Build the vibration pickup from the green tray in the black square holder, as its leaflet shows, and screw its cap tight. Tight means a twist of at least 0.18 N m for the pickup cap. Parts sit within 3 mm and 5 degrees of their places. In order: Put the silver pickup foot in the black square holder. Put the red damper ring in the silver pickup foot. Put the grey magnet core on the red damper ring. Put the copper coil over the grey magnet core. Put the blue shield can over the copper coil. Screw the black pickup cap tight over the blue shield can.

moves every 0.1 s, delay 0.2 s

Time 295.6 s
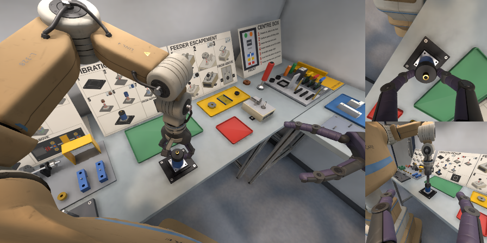C547 R565571294407526525527505596126t500426646i500574647e630560220 L495616316500600500408501539041t500528646i500471646e448522328

L498498500500557500500e503492497
L498498500500558500500
L498499500500559500500
L498499500500557500500
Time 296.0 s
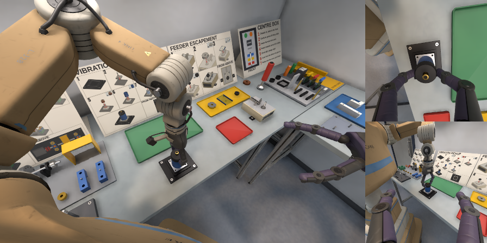C547 R565571294407526525527505596126t500426646i500574647e630560220 L495616316500600500465500594040t500528645i500471646e449519327

L498499500500557500500e504492497
L498499500501558499500
L498498500501557499500
L498499500501558500500
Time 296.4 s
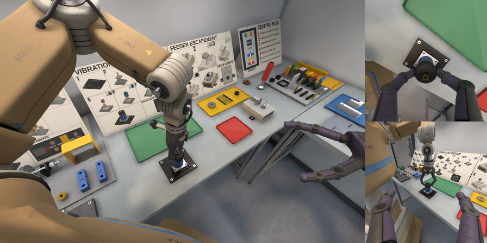C547 R565571294407526525527505596126t500426646i500574647e630560220 L495616316500600499547501588040t500528645i500471646e450516326

L498499500501557500500e505492496
L498499500500558500500
L498499500500557500500
L499499501500558499500
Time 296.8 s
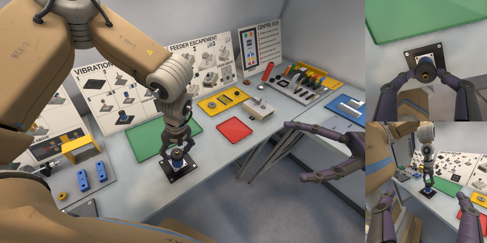C547 R565571294407526525527505596126t500426646i500574647e630560220 L495616316500600500597500525040t500528645i500471646e452513324

L499499500500557499500
L499499500501551500500e503499499
L499499500501541500500
L499499500500525500500
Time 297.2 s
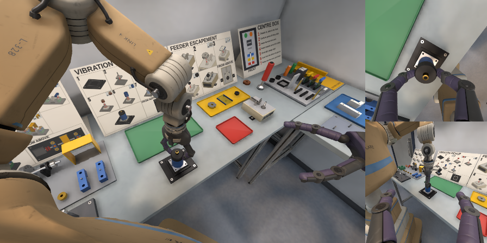C547 R565571294407526525527505596126t500426646i500574647e630560220 L495616316500600499584499446040t500528645i500471646e453511323

L498499500500510500500
hold
hold
L498499500500510500500
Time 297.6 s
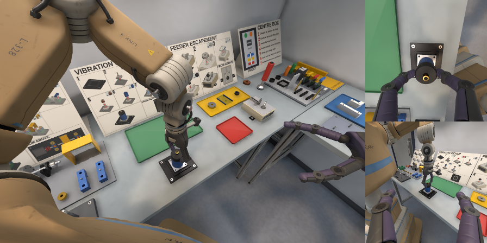C547 R565571294407526525527505596126t500426646i500574647e630560220 L495616316500600500558500419039t500528645i500472646e453511323

L498499500500518499500
L498499500500516499500
hold
hold
